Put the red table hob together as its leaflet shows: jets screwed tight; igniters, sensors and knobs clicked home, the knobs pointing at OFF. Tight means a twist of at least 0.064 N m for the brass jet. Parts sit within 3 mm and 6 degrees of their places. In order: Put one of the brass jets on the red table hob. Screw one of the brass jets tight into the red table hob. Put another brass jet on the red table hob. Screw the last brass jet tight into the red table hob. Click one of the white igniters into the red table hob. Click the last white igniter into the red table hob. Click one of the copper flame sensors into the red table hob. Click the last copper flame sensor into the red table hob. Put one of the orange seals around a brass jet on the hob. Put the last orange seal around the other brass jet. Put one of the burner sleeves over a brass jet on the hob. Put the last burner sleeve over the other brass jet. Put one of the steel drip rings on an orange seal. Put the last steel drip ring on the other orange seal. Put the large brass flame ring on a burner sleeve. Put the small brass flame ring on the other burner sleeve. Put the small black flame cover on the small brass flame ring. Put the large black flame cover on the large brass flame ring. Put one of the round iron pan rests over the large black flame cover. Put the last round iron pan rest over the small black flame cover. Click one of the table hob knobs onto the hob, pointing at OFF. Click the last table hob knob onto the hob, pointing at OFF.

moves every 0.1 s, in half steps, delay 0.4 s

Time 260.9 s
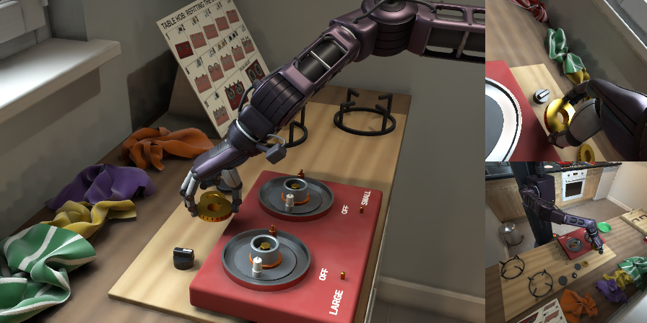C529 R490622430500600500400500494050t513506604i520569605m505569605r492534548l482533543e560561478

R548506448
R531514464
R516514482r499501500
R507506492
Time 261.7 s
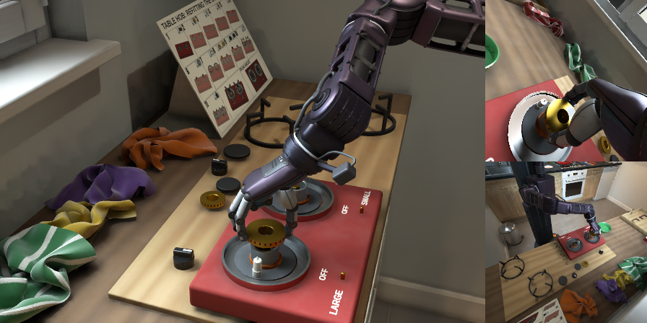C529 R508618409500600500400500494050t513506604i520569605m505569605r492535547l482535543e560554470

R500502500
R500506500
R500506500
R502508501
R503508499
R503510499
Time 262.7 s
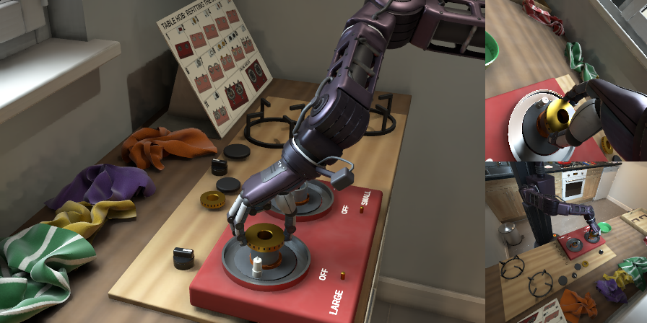C529 R508620409500600500400500494050t513506604i520569605m505569605r491536547l482535543e559556470

Rt501511499i499494499m500494499
Rt501500500i500500501m500499500
Rt500498500i500502500m500502500
Rt500496500i500504500m500504500
Rt500493500i500509499m500510500r500500501l500500501
Rt500494500m500509500r500499504l500499503
Rt500498500i500505500m500506500r500499503
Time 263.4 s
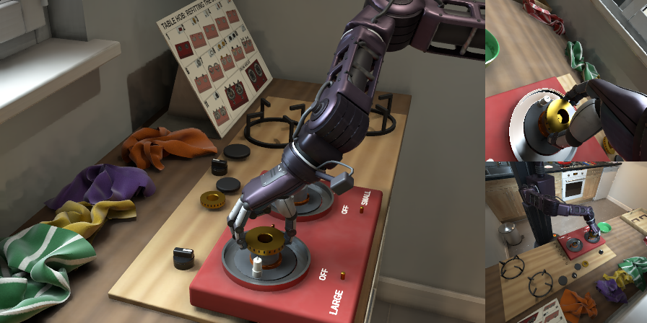C529 R508621409500600500400500494053t513505604i520571606m505570605r491536547l482535543e559556470

Rm500501500r500499505l501499504
R501498498r500499504l500500503
Rr500499504
R501490498e501488496
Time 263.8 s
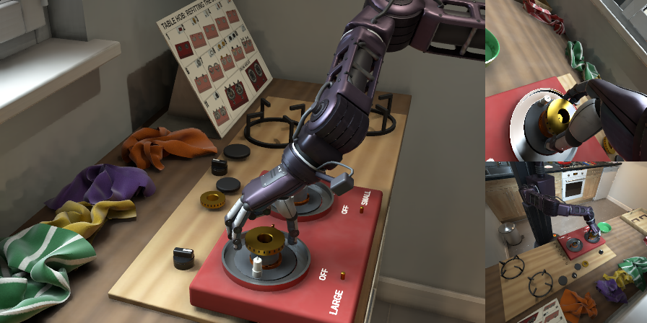C529 R508622409500600500400500494068t513498604i520579605m506579605r491535550l481534545e559557470

R502474501l501500501
R496462513t500504500i499499500m500499499l501499502
R486460537t500511501i499495501m500495500r500500499l501499500
R474472563t500505500i500498500m500498500r501500500l500499501
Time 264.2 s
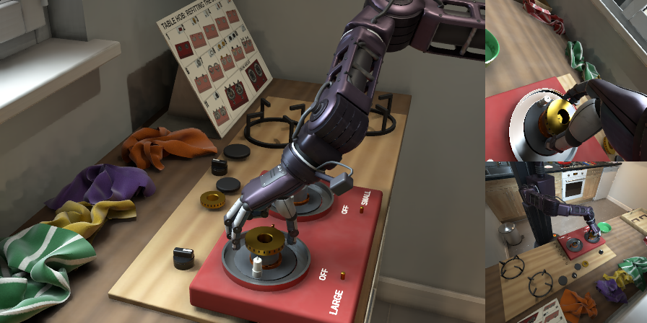C529 R508622409500600500400500494067t513499604i520579605m506579605r491534554l481534548e559557470

R466492586t500511500i500494500m500494500r500500499l500500499
R462510599t500496500i500500499m500501500r500500501l500500501e513508563
R462522605t500495500m500501500e515516564
R463526604e515518557
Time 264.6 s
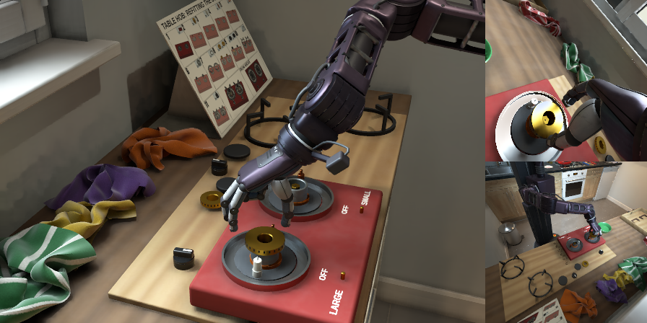C529 R506615414500600500400500494059t513505605i520577606m505577605r491534555l482533549e560553472

R463528604i500501500
R462528599
R464530600
R467536590
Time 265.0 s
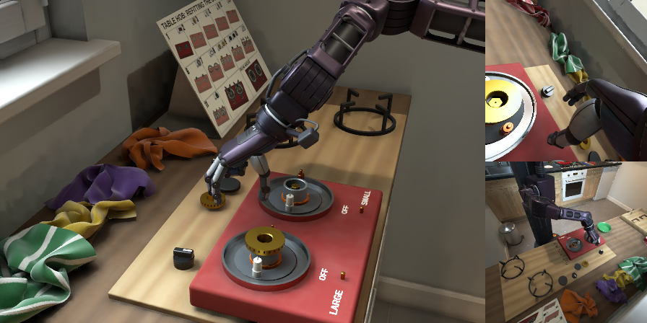C529 R498617433500600500400500494059t513504605i520576605m506576605r492533555l482533550e563554484

R471546577501502503500
R478550556e499530504
R485546533
R493530515
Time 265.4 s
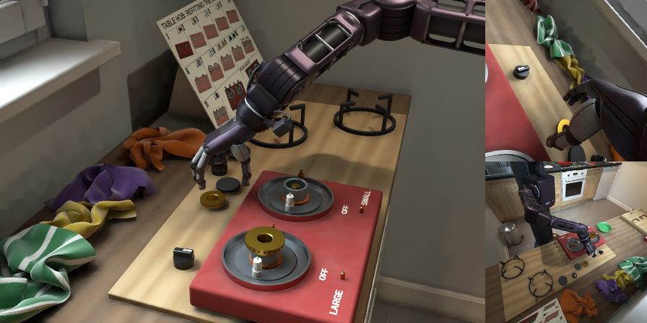C529 R491623454500600500400500494061t513503605i520576605m506576605r492534556l482533550e566559494

R499514504
R500502500500500500500
hold
hold
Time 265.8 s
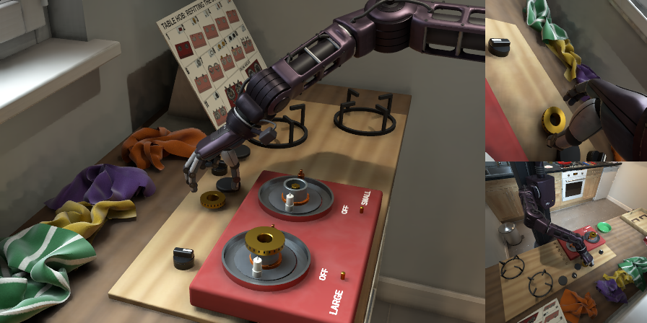C529 R487633464500600500400500494061t513503605i520576605m506576605r492534556l482533550e566565496

R499508497
R497516497
R497520495
R497518495
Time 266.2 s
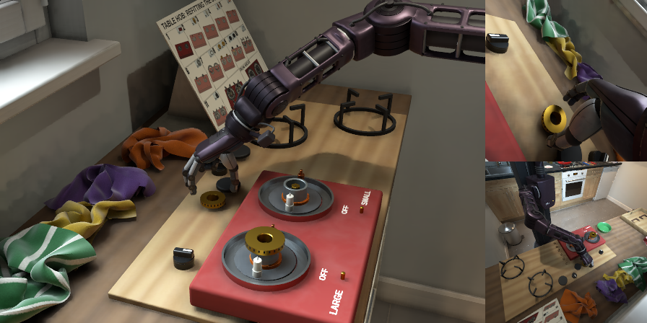C529 R486634464500600500400500494061t513503605i520576605m506576605r492534556l482533550e566567496

R499516496
R501510498
R501506498
hold
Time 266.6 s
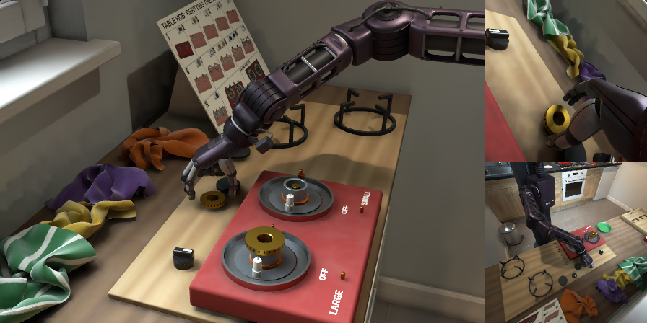C529 R486637464500600500400500494061t513503605i520576605m506576605r492534556l482533550e566569494

hold
hold
Rt500504500i500494500m500495500
hold
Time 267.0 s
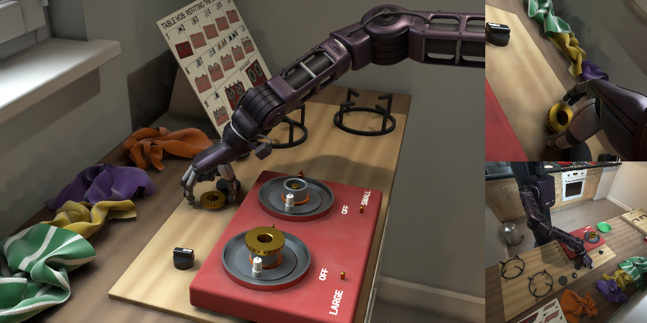C529 R485639464500600500400500494061t513503605i520576605m506576605r492534556l482533550e565570493

Ri500494500m500495500
Rt500504500i500495500m500495500
Ri500495500m500495500
Rt500504500i500495500m500495500
Rt500504500i500495500m500495500
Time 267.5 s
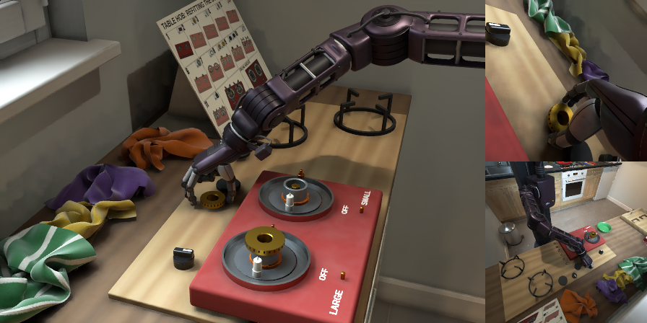C529 R485639464500600500400500494054t513506605i520571605m505572605r492534556l482533550e565571493

Rt500504500i500495500m500495500
Rt500499500i500498500m500495500
Rt500503500m500499500
Rt500512499i500496500m500496499r500500498l500500499
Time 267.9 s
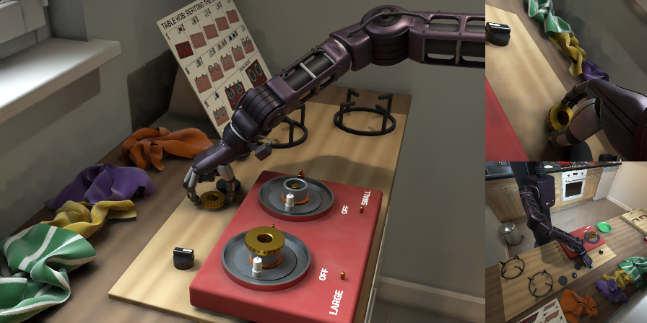C529 R485639464500600500400500494045t513509605i520565605m505567605r492534556l482533550e565571493

R503500499t501521497i499492499m500493498l501500498
Rt501522496i499490498m499491497r500500497
Rt502523495i499488497m499488496l501501498
Rr500500498l501500498
Rm500488497r500500498
R503498499r500500498l500500498
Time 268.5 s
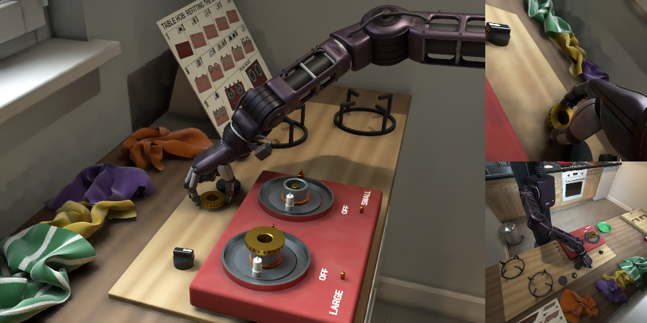C529 R485639464500600500400500494040t513511605i520563605m506564605r492534554l482533549e565571493

hold
Rr500500498l500500498
hold
Rr500501498l500501498
R503494499
R505482497
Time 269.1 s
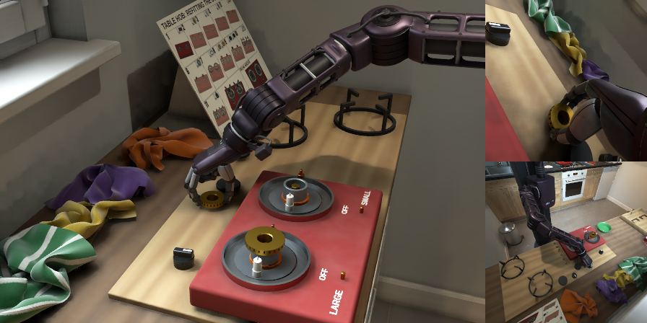C529 R485639464500600500400500494039t513511604i520562605m505563605r492533550l482533545e565571493

R511468493
R525450489r500501499l500501499
R540436486
R555428480e522446536
R565430475e523444533
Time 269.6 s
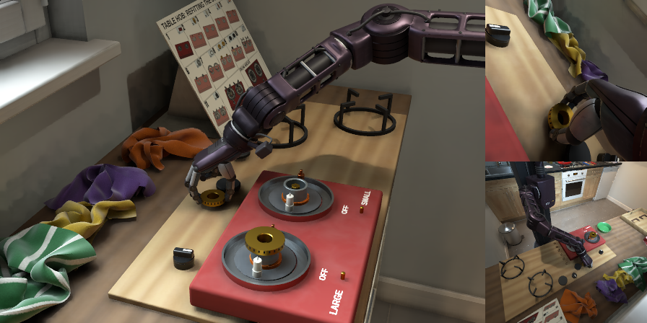C529 R486638464500600500400500494039t513511604i520562605m505563605r492534548l482534543e565570494

R576438472t501523496r499501499
R587446471
R592458468
R591470466
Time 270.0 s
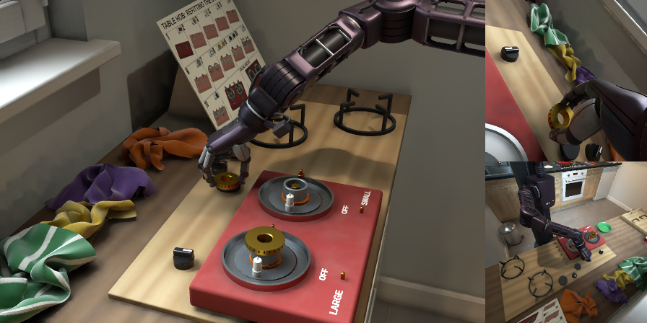C529 R494626461499600500400499494039t513511604i520562605m505563605r492535548l482535543e569562500

R581488469
R567500475e510492509
R545512483e503498503
R526514490
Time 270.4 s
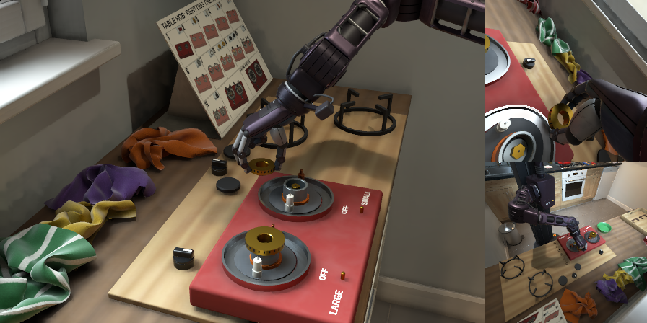C529 R510616455499600500400499495039t513511605i520562605m505563605r491536547l482535543e575554507

R513510494
R505504497501498498500
hold
R503498499
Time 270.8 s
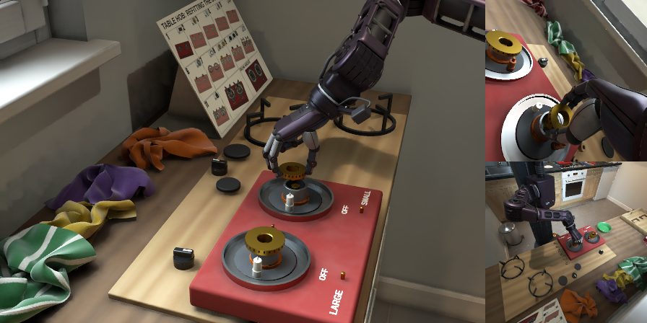C529 R521617451499600500400499494039t513511605i520562605m505563605r491536547l482535543e577552509

hold
R503498497
R503502497
R504506495
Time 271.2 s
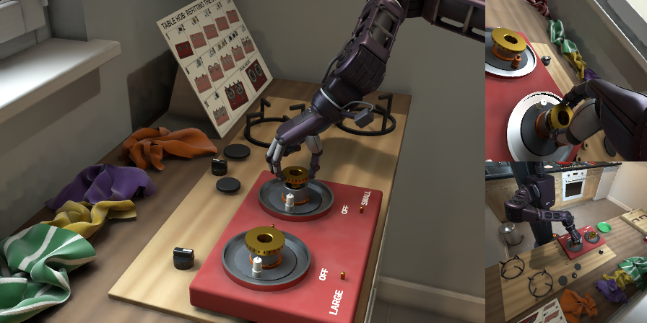C529 R522618451500600500400500494039t513511605i520562605m505563605r491536547l482535543e577553509

R503508497
R501508496
R501508498
R503508499
R503508499
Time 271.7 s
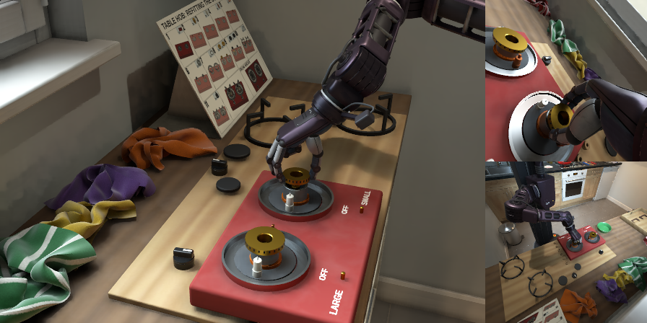C529 R523619450500600500400500494039t513511605i520562605m505563605r491536547l482535543e577553509

R503506499
hold
hold
R503502499t500512498i499494499m500494498
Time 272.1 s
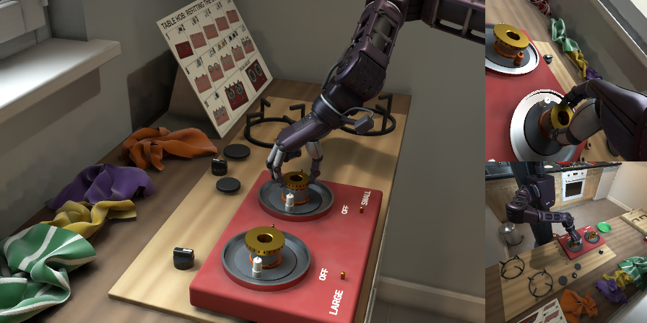C529 R523621450500600500400500494039t513511605i520562605m505563605r491536547l482535543e576554509

Rt501500500i500499500m500499500
R503500499t500498500i500502500m500502500
Rt500496500i500504500m500504500
Rt500492500i500511500m500511500r500500501l500500501
Rt500493500i500510500r501497503l501497503
Rt500498500m500506500r500498505l500499503
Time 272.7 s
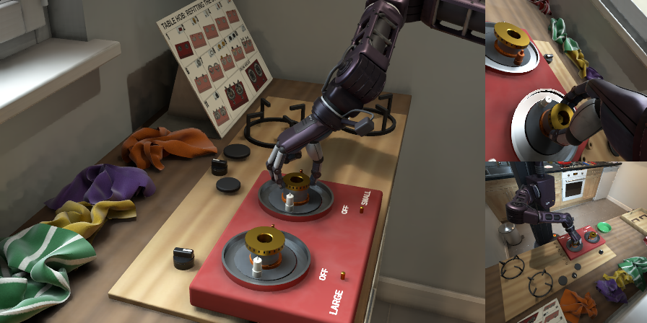C529 R523621450500600500400500494041t513509605i520563605m505564605r491536547l482535543e576555509

Ri499502500r500499503l501498505
Rr500500502
Rr500501503l500499503
R501490498t500501500
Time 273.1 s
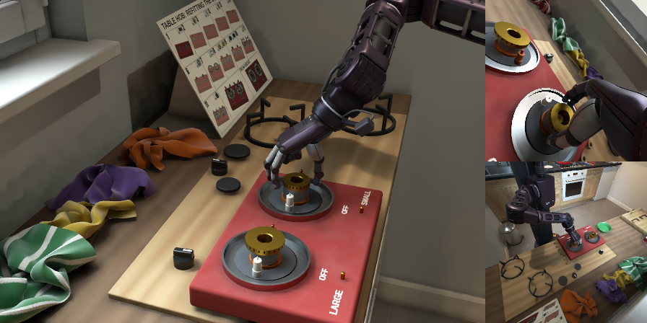C529 R523621450500600500400500494058t513502605i521573605m505574605r492534549l482534544e576555509

R500478500r500501503l500500501
R493466508t500497500i500503500m500503500r500500502l501500501
R478462522t500497500
R461470538r500499501
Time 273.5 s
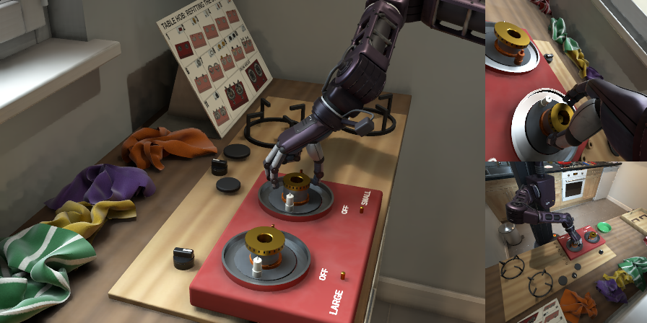C529 R523621450500600500400500494057t513504605i520574605m505574605r492534553l482533549e576555509

R443486553e510494509
R434508561
R429528564
R432542562499502502500
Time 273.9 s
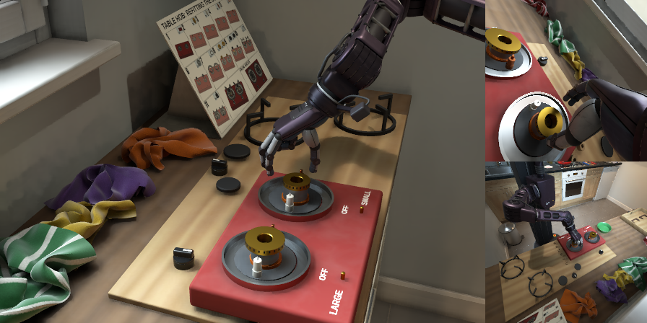C529 R520615453500600500400500494062t513502605i520576605m505577605r492534555l482532550e578553510

R432548562
R440552556
R448556544
R464556528
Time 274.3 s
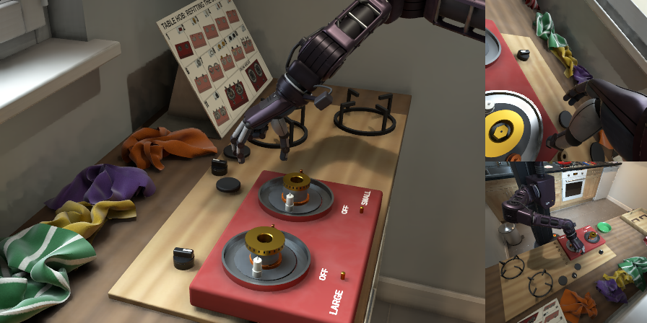C529 R507618465501600500400501494063t513502605i520577605m505577605r492534556l482532550e578554511

R478548516e485524482
R492534506e491514489
hold
hold
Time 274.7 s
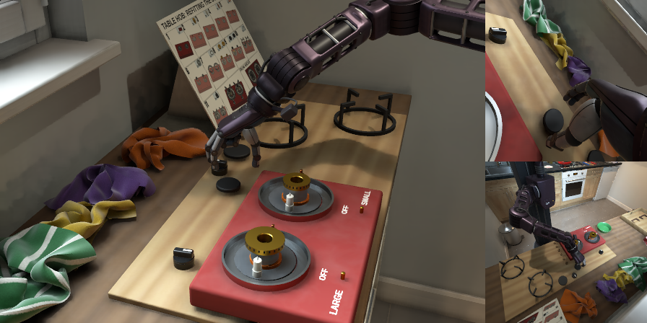C529 R495628476500600500400500494063t513502605i520577605m505577605r492534556l482532550e575561509

hold
hold
R498506499
R496514499
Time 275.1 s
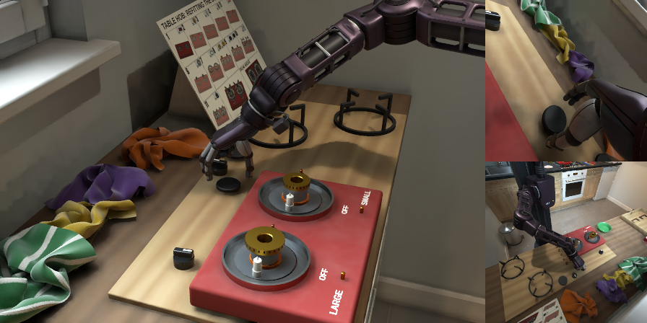C529 R493634478500600500400500494063t513502605i520577605m505577605r492534556l482532550e573565507

R496518499
R497518497
R499516497
R501512498
R503506499
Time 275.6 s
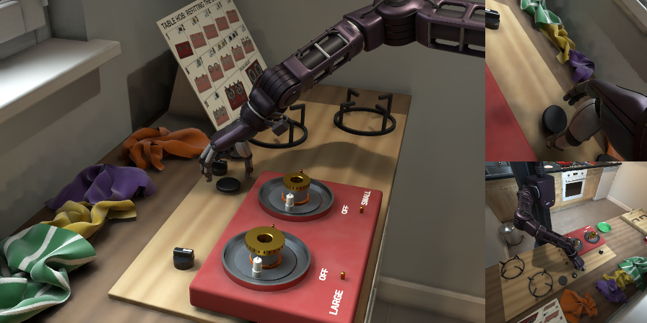C529 R493636478500600500400500494063t513502605i520577605m505577605r492534556l482532550e573566506

R503502499
R503500499501500498500
R501500498
Rt500504500i500494500m500495500
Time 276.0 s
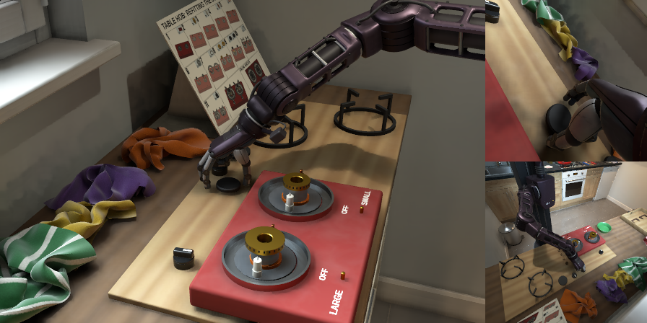C529 R492639478500600500400500494063t513502605i520577605m505577605r492534556l482532550e572568505

hold
R503498499t500504500m500495500
Rt500504500i500495500m500495500
Rt500504500i500495500m500495500
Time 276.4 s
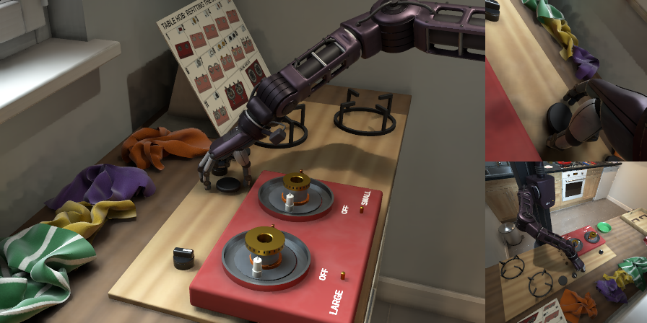C529 R492640478501600500400501494063t513502605i520577605m505577605r492534556l482532550e572568505

Rt500504500i500495500m500495500
Rt500504500i500495500m500495500
Rt500504500i500495500m500495500
Rt500499500i501500500m500495500
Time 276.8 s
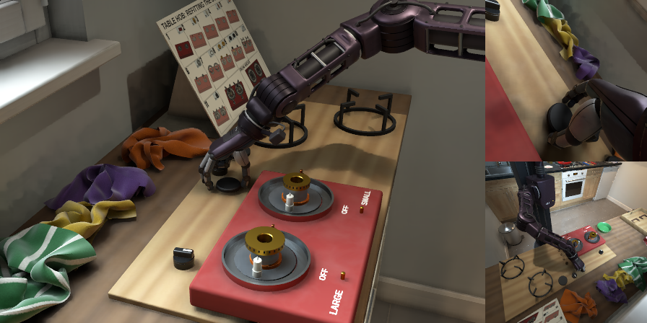C529 R492640478501600500400501494052t513506605i520570605m505571605r492534556l482532550e572568505

Rt500501500i500499500m500499500
Rt500510499i500496499m500497498r500500499
Rt501519498i499492499m500493498r500500497l500500498
Rt501523496i499490498m500490497
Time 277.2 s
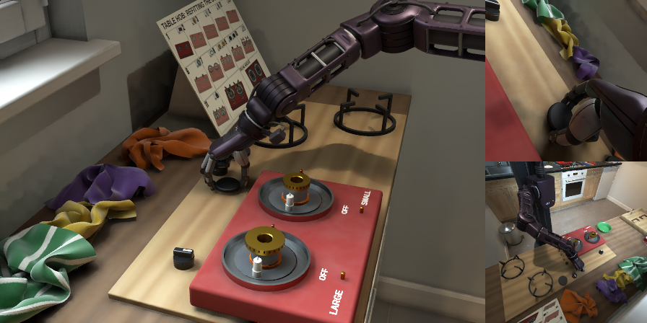C529 R492640478501600500400501494044t513508605i520565605m505565606r492534556l482532550e572568505

Rl501500498
Rt501522496i499488498m500489497r500500498l501501498
Rr500500498
Rr500500498l500500498
Rr500500498l500500498
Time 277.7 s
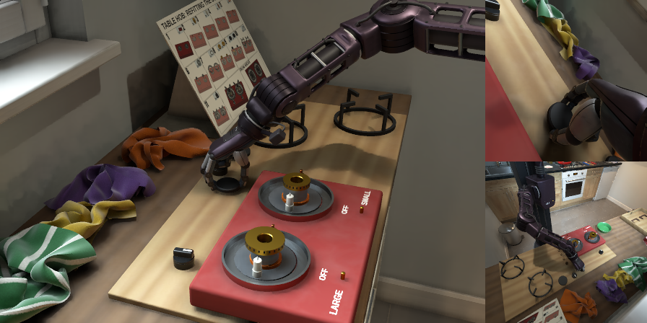C529 R492640478501600500400501494041t513511604i520565605m505564605r492534553l482532548e572568505

hold
Rt502522496r500500498l500500498
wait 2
R503496499r500501499l500501499
R503492497
R504480495
R509466490
R519444481r500501499l500501500
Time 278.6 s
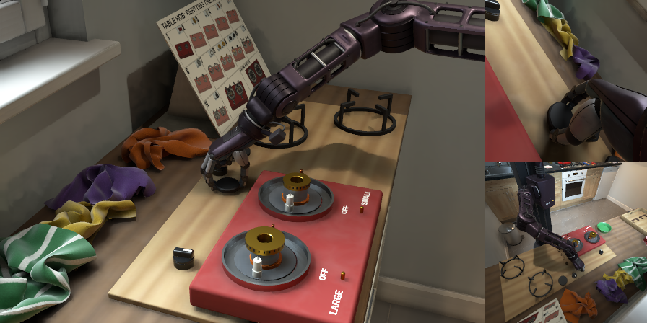C529 R492640478501600500400501494041t513511605i520564605m505564605r492534549l482533544e572568505

R532430472
R544424460
R555430453e521452519
R564438445e519456514
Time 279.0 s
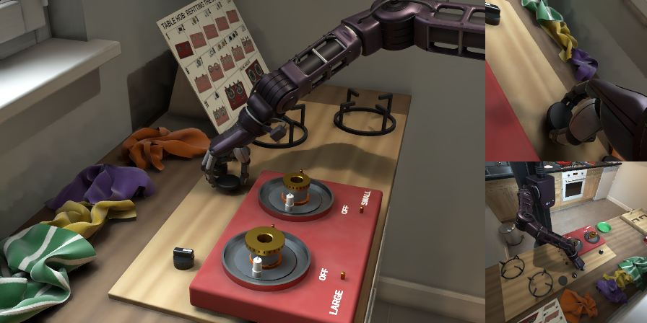C529 R493637477501600500400501494041t513511605i520564605m505564605r492534548l482534543e572566505

R571444443e517460512
R577456436e514470509
R578466435e508476502
R570484438e501484496
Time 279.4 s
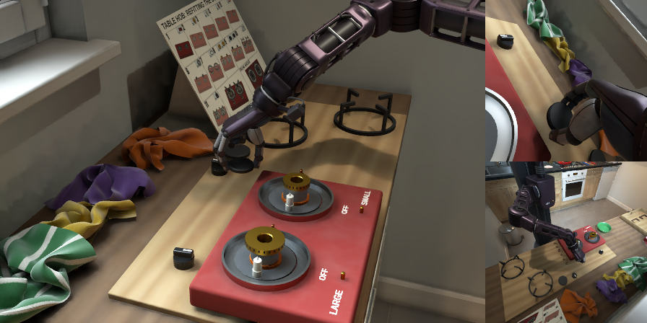C529 R500623470500600500400500494041t513511605i520564605m505564605r492535547l482535543e576558509

R556500449
R539510464
R522512476
R510508488
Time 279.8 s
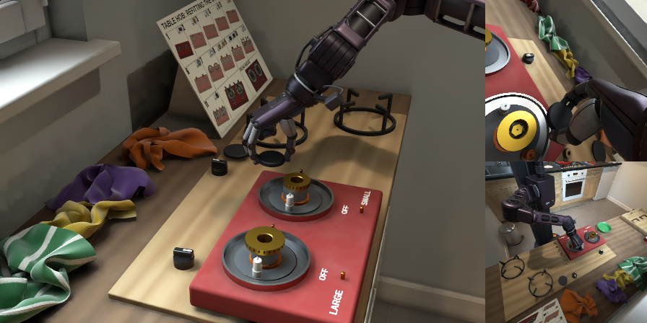C529 R514615459500600500400500494041t513511605i520564605m505564605r492535547l482535543e579552511

hold
hold
hold
hold
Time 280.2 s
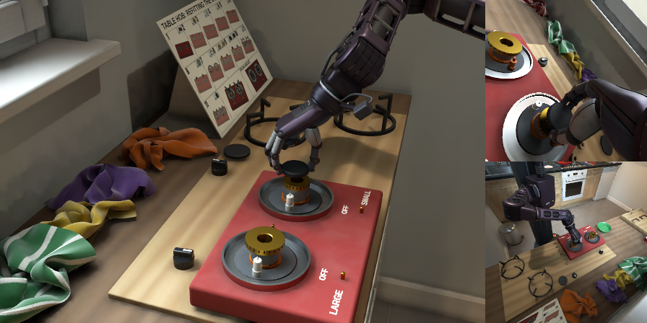C529 R522615451500600500400500494041t513511605i520564605m505564605r492535547l482535543e577551510

R503500499
R504502499
R504504499
R504506499
R505506497
R503506497
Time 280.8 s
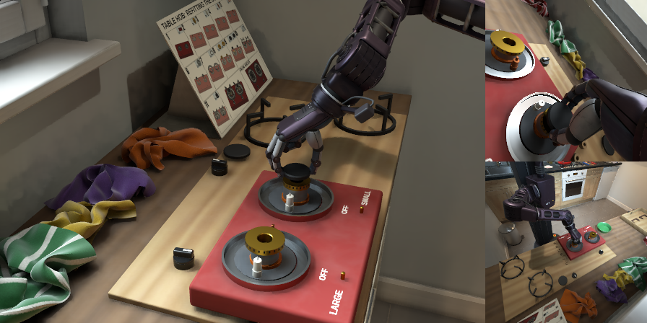C529 R522616451501600500400501494041t513511605i520564605m505564605r492535547l482535543e577552509

R503506499
R501508498
R501508498
hold
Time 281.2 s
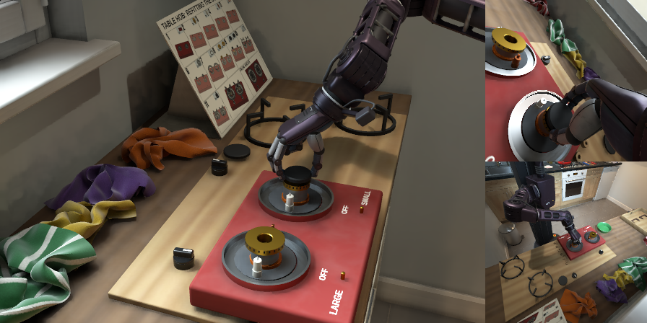C529 R523618451501600500400501494041t513511605i520564605m505564605r492535547l482535543e577553510

hold
hold
Rt501511499i499494499m500495499
Rt500499500i500499500m500499500
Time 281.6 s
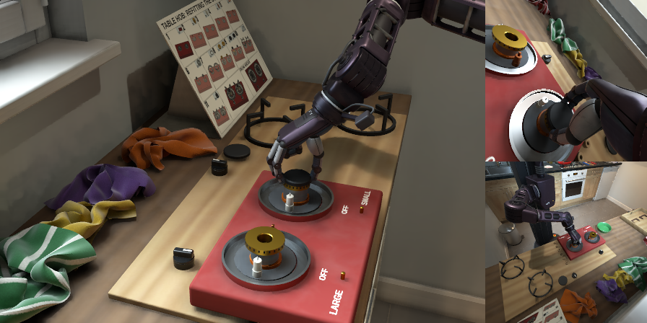C529 R523619451501600500400501494041t513511605i520564605m505564605r492535547l482535543e577554509

R503498499t500498500i500502500m500502500
Rt500496500i500504500m500504500
Rt500493500i500509500m500510500r500500501l500500501
Rt500494500i500509500m500509500r500500503l500499503
Rt500498500i500505500m500506500r500499503
Rr500499506l501498504
Rr500499504l500500503
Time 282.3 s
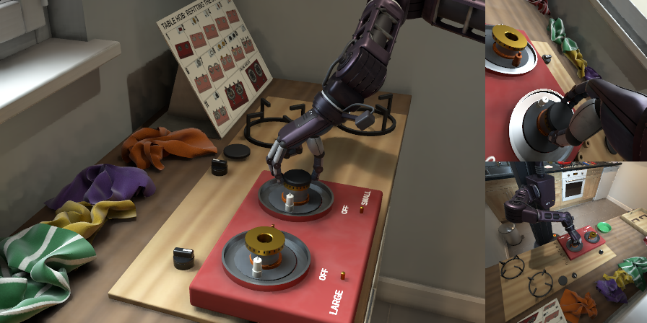C529 R523619451501600500400501494047t513507605i520567605m505567605r492535547l482535543e577554510

Rt500501500r500499504
R502490501l500500501
R499476504l501499502
R493464517t500492500i499508500m500508500
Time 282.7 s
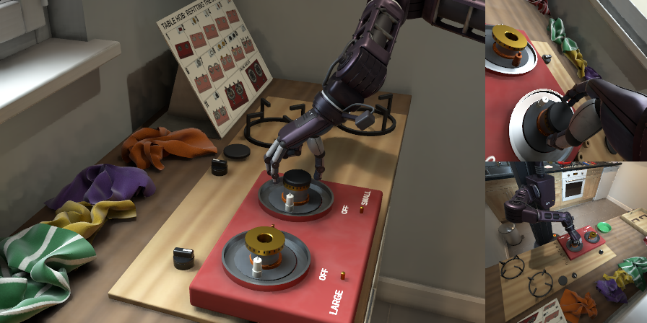C529 R523619451501600500400501494058t513503605i520574605m505574605r492534552l482533547e577554510

R485462535l500500501
R475476557m500507500e529490528
R467498576e531500533
R462520585
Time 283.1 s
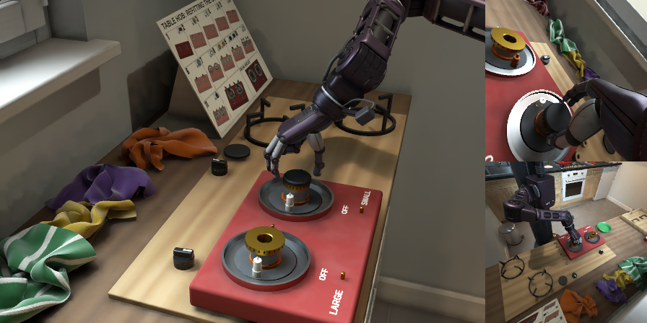C529 R523616452501600500400501494058t513504605i520574605m505574605r492533555l482533549e577553510

R461532590
R459536594501500503500
R461536595
R461534595
